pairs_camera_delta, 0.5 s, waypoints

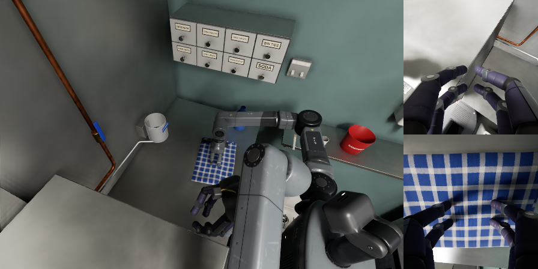R 90 138 1258, -2 63 78, 19 -76 62, 82, tips 22 -49 176, 22 52 176, -22 52 176, -22 -50 176. L 2 229 564, -65 56 52, -16 -76 63, 14, tips 22 16 176, 22 -17 176, -22 -16 176, -22 16 176. Camera 1078, 1 -64 -77

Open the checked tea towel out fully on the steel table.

R: position x=+24 y=-38 z=-3 rotation rx=+2.7 ry=+3.7 rz=+12.7 grip=-40 thumb thumb_x=+0 thumb_y=+19 thumb_z=+0 index index_x=+0 index_y=-20 index_z=+0 middle middle_x=+0 middle_y=-20 middle_z=+0 ring ring_x=+0 ring_y=+20 ring_z=+0 | L: position x=+0 y=-1 z=+0 grip=+1 thumb thumb_x=+0 thumb_y=+0 thumb_z=+0 index index_x=+0 index_y=+0 index_z=+0 middle middle_x=+0 middle_y=+0 middle_z=+0 ring ring_x=+0 ring_y=+0 ring_z=+0
